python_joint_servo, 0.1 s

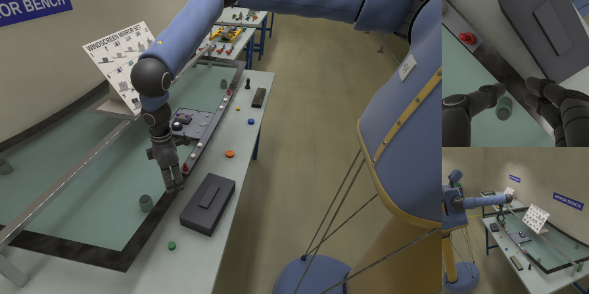R joints 96 14 -112 98 -70 3 44, 722 48 113, -1 -1 -100, -64 77 0, 31, tips 0 -27 177, 15 26 178, -15 26 178. Torso joints 820. Base. Camera 444 540 701, 17 -76 -63, -98 -22 0
arm.servo_j([1.669, 0.241, -1.953, 1.704, -1.214, 0.051, 0.763])
arm.gripper.move(0.031)
arm.move_thumb(0.000, -0.027, 0.177)
arm.move_index(0.015, 0.026, 0.178)
arm.move_middle(-0.015, 0.026, 0.178)
torso.move(0.820)
base.move(0.000, 0.000, 0.000)

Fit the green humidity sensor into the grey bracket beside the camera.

arm.servo_j([1.663, 0.161, -1.941, 1.685, -1.216, 0.058, 0.947])
arm.move_middle(-0.015, 0.026, 0.179)
torso.move(0.812)
